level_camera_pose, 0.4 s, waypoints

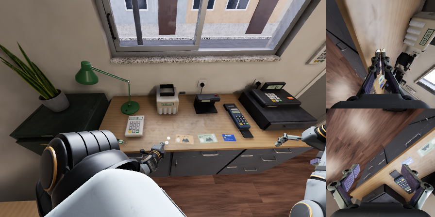R 559 482 201, 0 100 0, -73 0 68, 106. L -4 698 352, 27 61 74, -2 -77 64, 1. Camera 743, 0 71 70, 100 0 0
R640621300500600500427500568106 L499675338527561574498423564001

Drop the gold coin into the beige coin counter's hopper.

L507658371521564574506423564000
